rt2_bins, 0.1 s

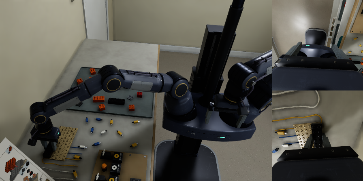R 361 -741 28, 0 -1 -100, 0 -100 1, 31. L 308 -19 264, 0 0 -100, 0 -100 0, 110. Base. Camera 945 -304 906, -77 -7 -64, -12 99 4

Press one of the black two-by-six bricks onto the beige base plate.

0 128 128 128 128 128 128 254 128 128 128 128 128 128 0 128 128 128
